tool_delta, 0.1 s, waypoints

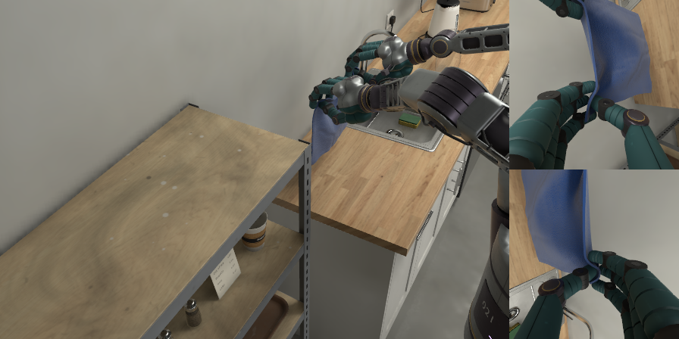R 312 996 1701, -75 50 44, -42 -87 25, 2, tips 0 -8 231, 37 0 231, 0 22 236, -37 6 231. L 176 998 1497, -50 50 71, 28 87 -41, 0, tips 0 4 229, 37 -6 231, 0 -23 237, -37 -5 231. Camera 2309, -4 65 76, 100 6 0

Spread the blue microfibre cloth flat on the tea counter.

R499500499500500500498t500515493i500500500m500485494r500501500 L500500500500500500500t500489495i500501499m500518494r500500500
